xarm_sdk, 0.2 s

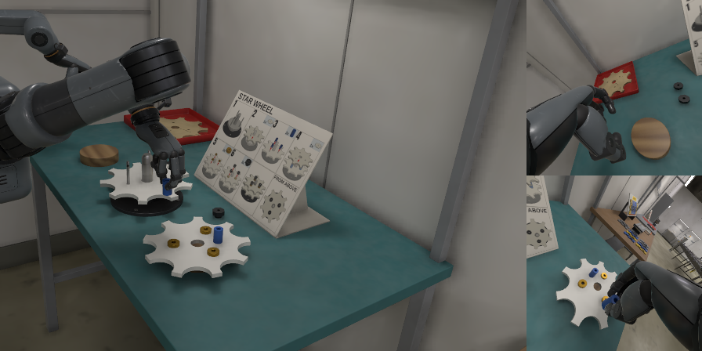R 387 -239 1030, -1 -1 -100, 6 -100 1, 13, tips 17 32 124, 25 61 124, 6 62 125, -14 43 56. L 465 341 1068, 4 -13 -99, -97 -25 -1, 21, tips 17 -20 108, 26 -72 109, 6 -44 74, -13 -40 66. Base. Camera -216 -1130 1539, 65 64 -41, 72 -68 9
right.set_servo_cartesian([387.4, -239.1, 1029.9, 179.3, 0.3, 3.6])
right.set_gripper_position(111)
right.move_thumb(16.6, 32.5, 123.7)
right.move_index(24.7, 60.6, 124.3)
right.move_middle(5.6, 62.4, 125.0)
right.move_ring(-13.6, 43.0, 56.2)
left.set_servo_cartesian([465.0, 341.0, 1067.7, -179.6, -7.9, -75.3])
left.set_gripper_position(186)
left.move_thumb(16.9, -20.4, 107.9)
left.move_index(26.3, -72.2, 108.7)
left.move_middle(5.6, -43.5, 74.4)
left.move_ring(-13.1, -40.0, 66.3)
base.move(0.0, 0.0, 0.0)

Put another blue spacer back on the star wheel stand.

right.set_servo_cartesian([396.4, -172.8, 1038.1, 179.3, 0.3, 3.6])
right.set_gripper_position(4)
right.move_thumb(17.4, 45.0, 120.1)
right.move_index(24.8, 55.0, 122.3)
right.move_middle(5.6, 54.5, 122.1)
right.move_ring(-13.4, 43.1, 56.2)
left.set_servo_cartesian([464.5, 340.7, 1068.0, -179.6, -7.9, -75.3])
left.move_thumb(16.8, -20.4, 108.0)
left.move_index(25.9, -72.2, 108.7)
left.move_middle(5.6, -44.3, 73.7)
left.move_ring(-13.2, -40.0, 66.4)
base.move(-0.1, 0.0, 0.0)
